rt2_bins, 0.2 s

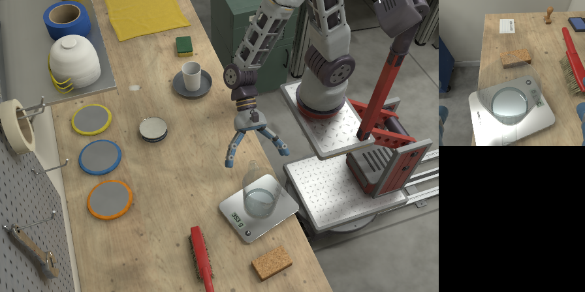R 574 240 220, 7 80 -59, 100 -6 3, 126, tips 18 -85 140, 18 85 140, -18 85 140, -18 -85 140. Camera 914 902 1318, -19 -55 -81, -95 32 0

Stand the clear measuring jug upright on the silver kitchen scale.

0 127 117 144 128 128 128 0 128 128 128 128 128 128 128 128 128 128 128 128
